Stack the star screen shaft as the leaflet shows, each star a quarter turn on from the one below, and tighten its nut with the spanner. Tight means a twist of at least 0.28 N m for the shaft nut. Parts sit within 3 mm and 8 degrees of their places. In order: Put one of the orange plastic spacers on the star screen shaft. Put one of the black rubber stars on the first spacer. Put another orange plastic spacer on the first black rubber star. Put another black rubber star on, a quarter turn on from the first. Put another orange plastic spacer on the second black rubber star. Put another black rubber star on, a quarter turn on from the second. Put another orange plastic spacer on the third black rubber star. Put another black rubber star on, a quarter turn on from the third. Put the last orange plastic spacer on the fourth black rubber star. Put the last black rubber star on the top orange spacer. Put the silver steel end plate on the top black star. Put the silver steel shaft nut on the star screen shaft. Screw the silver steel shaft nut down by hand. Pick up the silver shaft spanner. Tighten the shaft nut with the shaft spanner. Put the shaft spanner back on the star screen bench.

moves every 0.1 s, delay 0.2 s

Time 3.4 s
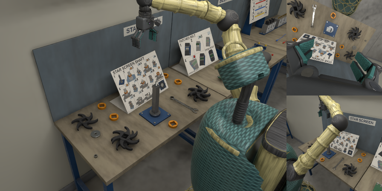C537 R500637547500600500430500428112e612615573

hold
B496500503
B485500512
R501499498 B471499523
R501497495 B458499534
R500498495 B449498540
B444498545
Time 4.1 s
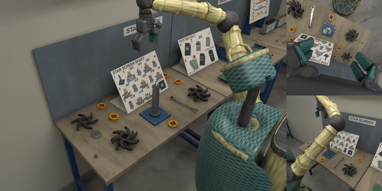C537 R501637536500600500434500425112e612615569

B442498545
B445498543
B452498538
B463499529
B476499517
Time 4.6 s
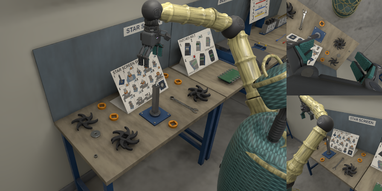C537 R508636497500600500447500415112e611615549

R499501503
hold
hold
hold
hold
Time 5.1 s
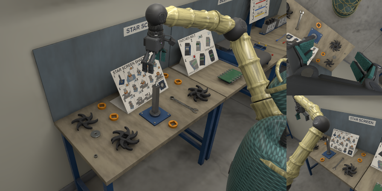C537 R510637488500600500451500413112e612615542

hold
hold
hold
hold
hold
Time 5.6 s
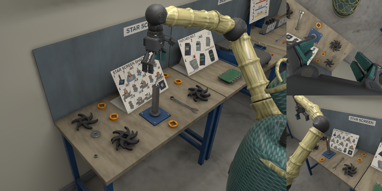C537 R510637488500600500451500413112e612615542

R500504500e500504500
R500510500e500510500
R500516500e500517500
R500521500e500521500
R500526499e500523501
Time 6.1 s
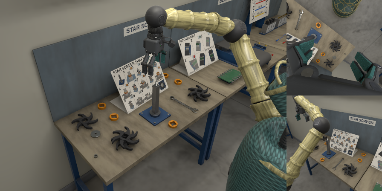C537 R510640488500600500451500413112e612617542

R500525499e500522501
R500523499e500522501
R500521500e500521501
R500519500e500520500
R500519500e500520499
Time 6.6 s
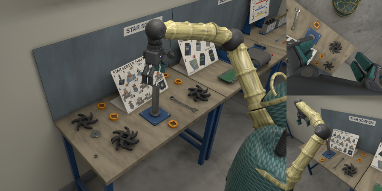C537 R511653488500600500451500413112e612629542

R500521499e500521500
R500520499e500520500
R500520500e500520500
R500520499e500521500
R500521499e500521500
